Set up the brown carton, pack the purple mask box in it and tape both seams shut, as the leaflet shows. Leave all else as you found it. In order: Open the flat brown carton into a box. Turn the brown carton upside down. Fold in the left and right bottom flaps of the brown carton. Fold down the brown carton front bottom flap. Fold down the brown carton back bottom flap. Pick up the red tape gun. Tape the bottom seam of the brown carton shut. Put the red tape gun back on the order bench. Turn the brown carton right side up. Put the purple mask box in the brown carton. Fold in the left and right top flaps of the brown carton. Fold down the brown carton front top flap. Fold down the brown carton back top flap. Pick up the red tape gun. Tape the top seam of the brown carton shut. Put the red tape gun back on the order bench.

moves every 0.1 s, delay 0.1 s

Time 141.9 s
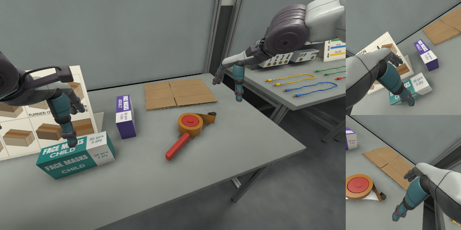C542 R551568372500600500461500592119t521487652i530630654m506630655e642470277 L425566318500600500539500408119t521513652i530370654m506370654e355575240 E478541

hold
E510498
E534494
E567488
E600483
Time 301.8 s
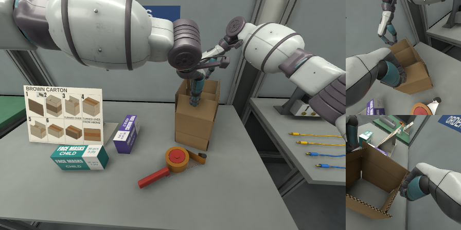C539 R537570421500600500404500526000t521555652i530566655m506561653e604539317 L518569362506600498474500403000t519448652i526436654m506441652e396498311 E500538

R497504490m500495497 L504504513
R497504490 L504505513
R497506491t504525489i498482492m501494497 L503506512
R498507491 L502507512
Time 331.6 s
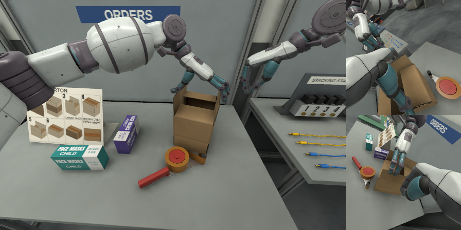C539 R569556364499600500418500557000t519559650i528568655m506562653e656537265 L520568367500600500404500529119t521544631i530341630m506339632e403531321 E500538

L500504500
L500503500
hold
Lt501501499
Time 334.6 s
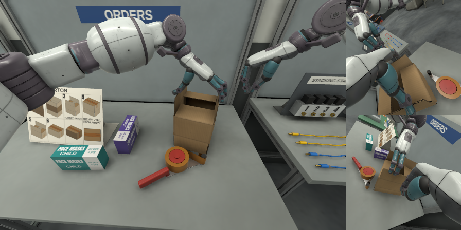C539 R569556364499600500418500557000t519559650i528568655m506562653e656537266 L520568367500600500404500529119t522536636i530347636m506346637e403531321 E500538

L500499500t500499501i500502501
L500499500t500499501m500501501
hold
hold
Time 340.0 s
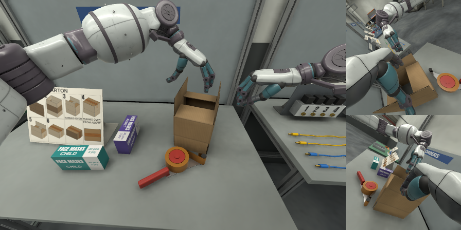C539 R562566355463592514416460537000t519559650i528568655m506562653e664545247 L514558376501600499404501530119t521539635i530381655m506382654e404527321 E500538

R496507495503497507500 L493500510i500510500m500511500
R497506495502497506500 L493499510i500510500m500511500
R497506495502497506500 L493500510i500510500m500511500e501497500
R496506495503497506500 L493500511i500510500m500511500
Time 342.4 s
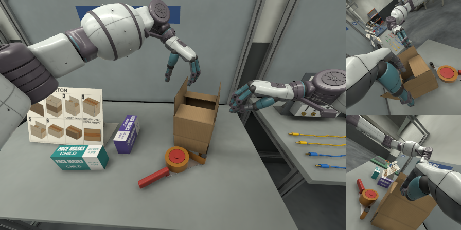C539 R555571351445582517422442525000t519559650i528568655m506562653e664551244 L507558387501600499404501530079t521513652i529414655m506414654e406527322 E500538

Lt500492501
Lt500492500
Lt500492500
Lt500491500
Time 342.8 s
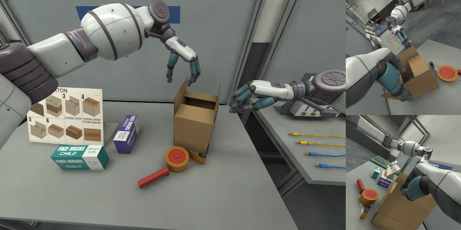C539 R555571351445582517422442525000t519559650i528568655m506562653e664551244 L507558387501600499404501530067t521502653i529414655m506414654e406527322 E500538

Lt500490500
Lt500489500
Lt500489500
Lt500488500
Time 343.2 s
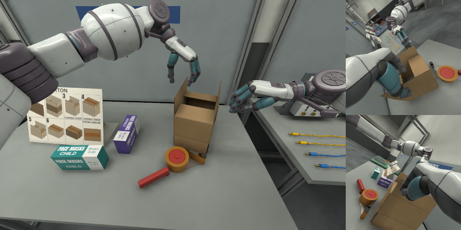C539 R555571351445582517422442525000t519559650i528568655m506562653e664551244 L507558387501600499404501530057t522491653i529414655m506414654e406527322 E500538

Lt500489500
Lt500488500
Lt500493500
Lt500494500
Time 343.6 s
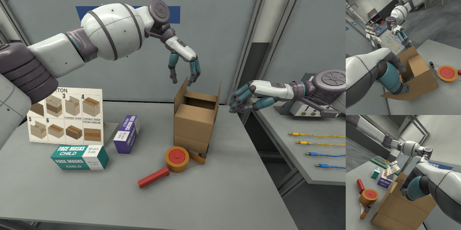C539 R555571351445582517422442525000t519559650i528568655m506562653e664551244 L507558387501600499404501530041t522476654i529414655m506414654e406527322 E500538

Lt500494499i500503499m500501500
Lt501485497i500509498m500504499
Lt500499500i501500500m500499500
Lt499502501i500496501
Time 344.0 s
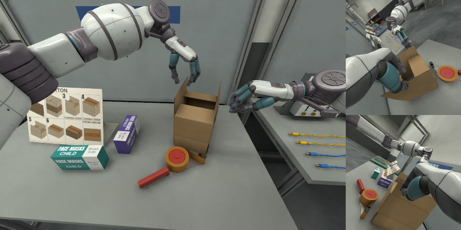C539 R555571351445582517422442525000t519559650i528568655m506562653e664551244 L507558387501600499404501530027t522465652i529419653m506416654e406527322 E500538

Li500494501
hold
R497500501 L500505500
R492501503e498499506 L500513500
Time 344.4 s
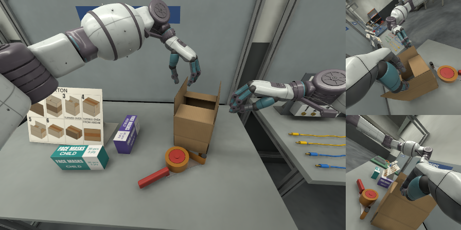C539 R555571351445582517422442525000t519559650i528568655m506562653e664551244 L507558387501600499404501530036t521470654i530414654m506414654e406527322 E500538

R487502504 L501521500
R485502505 L501523501
R485502504 L501524500e497510500
R487501504e497502510 L501521500
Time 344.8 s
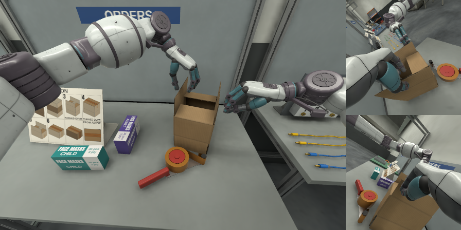C539 R550572353445582516422442525000t519559650i528568655m506562653e663552247 L507567387501600499404501530036t521470654i530414654m506414654e406531322 E500538

R490500503 L500517499
R495498502
hold
L500500500
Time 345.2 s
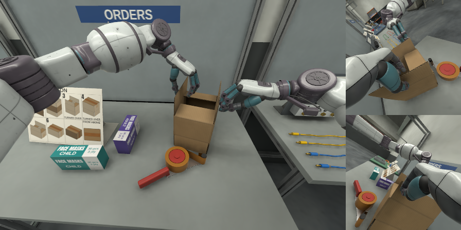C539 R546572354445582516422442525000t519559650i528568655m506562653e662552250 L507571387501600499405501530036t521470654i530414654m506414654e405533322 E500538

hold
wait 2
R498500501 L502500499
R496500502 L504500499
R494500502500500499500 L506500499
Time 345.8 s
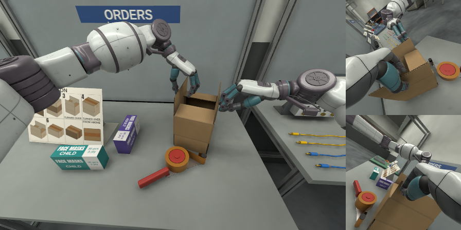C539 R546572354445582517422442525000t519559650i528568655m506562653e662552251 L508571387501600499404501530036t521470654i530414654m506414654e405533322 E500538

R494499502 L505500499
R494499502499500498500 L505499498
R494498502 L505499498t501498499
R494498502499500498500 L506500498
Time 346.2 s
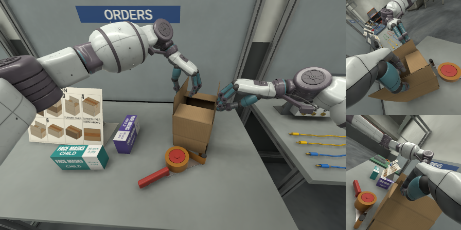C539 R543571355447583516421444525000t519559650i528568655m506562653e661552253 L510571386501600499404501530039t521473654i530414654m506414654e406533322 E500538

R494499502 L506500497t501496499
R494499502500500498500 L506500497t501495499
R494499502 L506500497t502493499
R493499503500500498500 L507500497
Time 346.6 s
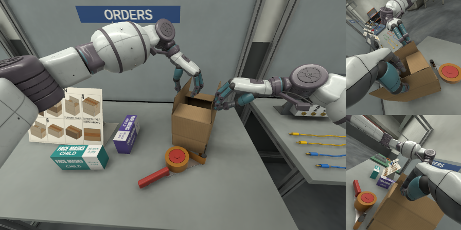C539 R541571355448584515420446525000t519559650i528568655m506561653e660552255 L511571386501600499404501530041t520475653i530414654m506414654e407533323 E500538

R493500503499500498500 L507500497t502491499
R493501503 L507501498t503490499
R493501503500500499500 L506501498t503489498
R493501503500500498500 L505500497t504488498
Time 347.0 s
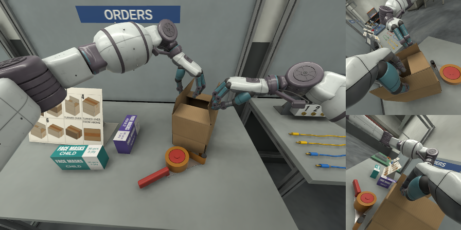C539 R539571356450585515419448526000t519559650i528568655m506561653e659552258 L514572385501600499404501530041t520475653i530414654m506414654e408533323 E500538

R501500500500500500500 L499500500t504487498
L498499500t505486498
Lt505487498
hold
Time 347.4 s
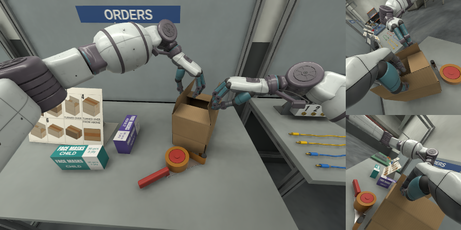C539 R539571356450585515419448526000t519559650i528568655m506561653e659552258 L513572385501600499405501530037t520471653i530414654m506413654e409534323 E500538

Lt504489498
hold
L502499498t504489499
R498499502500500499500 L503499497
R497499504 L503499496501500501500
R495499504499500498500 L504499496
